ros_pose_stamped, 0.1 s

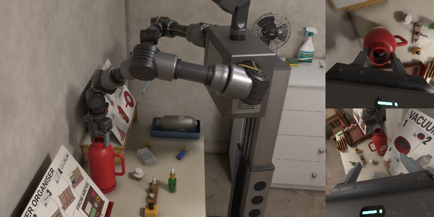R 465 -154 1221, 44 66 -61, 84 -55 1, 110. L 616 67 1091, 0 0 -100, -80 60 0, 61. Base. Camera 525 1297 1955, -12 -86 -50, -99 13 1
right_pose: {position: {x: 0.4651, y: -0.1543, z: 1.2209}, orientation: {x: -0.789, y: -0.428, z: -0.390, w: 0.207}}
right_gripper: {position: 0.1098}
left_pose: {position: {x: 0.6163, y: 0.0673, z: 1.0913}, orientation: {x: 0.449, y: -0.894, z: -0.001, w: 0.001}}
left_gripper: {position: 0.0607}
base: {forward: 0.0000, left: 0.0000, turn_left: 0.000}

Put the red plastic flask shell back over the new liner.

right_pose: {position: {x: 0.4676, y: -0.1541, z: 1.2199}, orientation: {x: -0.789, y: -0.428, z: -0.389, w: 0.207}}
left_pose: {position: {x: 0.6187, y: 0.0675, z: 1.0852}, orientation: {x: 0.261, y: -0.965, z: -0.001, w: 0.001}}
left_gripper: {position: 0.0509}
